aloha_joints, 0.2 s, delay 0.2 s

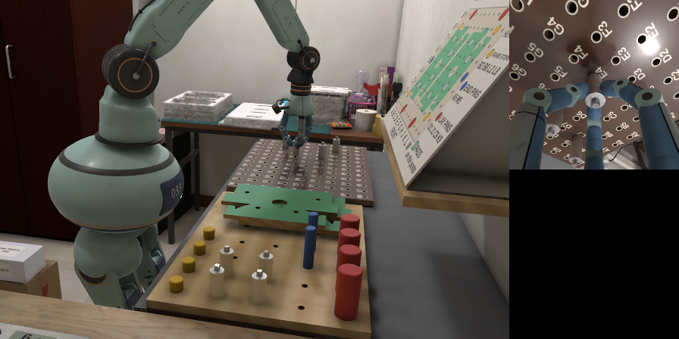R joints -36 32 108 -1 36 -71, 380 293 943, -2 3 -100, -31 95 4, 15, tips 0 -15 146, 15 8 146, -13 7 146. Torso joints 320. Base. Camera 500 -1054 1311, -17 93 -32, 98 19 3
[-0.634, 0.564, 1.887, -0.011, 0.628, -1.242, 0.10, 0.000, -0.015, 0.146, 0.015, 0.008, 0.146, -0.013, 0.007, 0.146, 0.320, 0.000, 0.000, 0.000]

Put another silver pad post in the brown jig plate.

[-0.634, 0.583, 1.883, -0.012, 0.612, -1.241, 0.12, 0.000, 0.006, 0.134, -0.011, -0.009, 0.125, 0.013, -0.007, 0.126, 0.320, 0.000, 0.000, 0.000]
